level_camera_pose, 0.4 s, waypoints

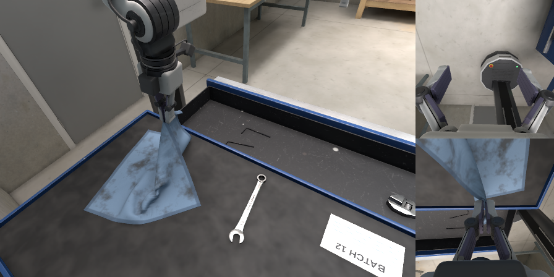R -122 345 430, -10 99 7, -86 -12 49, 2. L 475 308 951, 0 100 0, -59 0 -81, 96. Camera 595, -6 71 71, 100 8 0
R469586357490599507414488549002 L619577488500600500441500419096

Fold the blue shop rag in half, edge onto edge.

R456597365485598510414482548004
